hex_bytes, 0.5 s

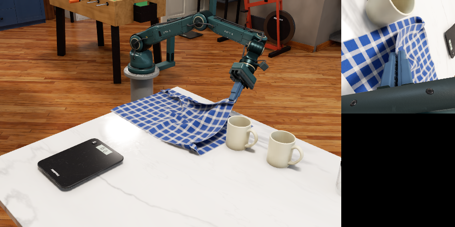R 239 588 1206, -41 65 -64, -60 -72 -36, 2. Camera 1613, 1 48 88, 100 -2 0

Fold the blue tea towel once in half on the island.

90D6118537299087FEFDA
